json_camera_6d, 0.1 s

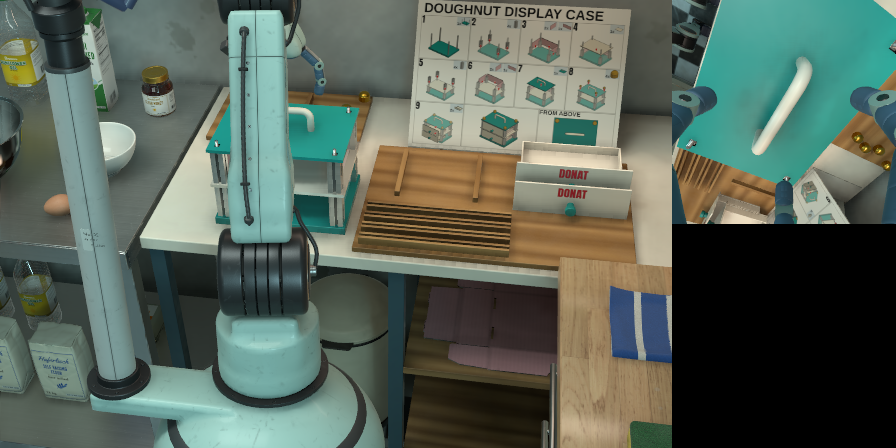R -95 -232 1694, 5 78 62, 20 -62 76, 116, tips 0 -67 146, 57 33 147, -57 33 147. Base. Camera 1088, -3 -79 -61
{"arm": {"position": [-0.095, -0.232, 1.694], "rotation": [-0.980, -0.084, 0.183, 0.195, -0.617, 0.763], "gripper": 0.116, "thumb": [0.000, -0.067, 0.146], "index": [0.057, 0.033, 0.147], "middle": [-0.057, 0.033, 0.147]}, "base": [0.000, 0.000, 0.000]}

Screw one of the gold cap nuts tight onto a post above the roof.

{"arm": {"position": [-0.086, -0.240, 1.694], "rotation": [-0.969, -0.130, 0.208, 0.238, -0.707, 0.666], "gripper": 0.099, "thumb": [0.000, -0.061, 0.146], "index": [0.047, 0.027, 0.147], "middle": [-0.046, 0.027, 0.147]}, "base": [0.000, 0.000, 0.000]}
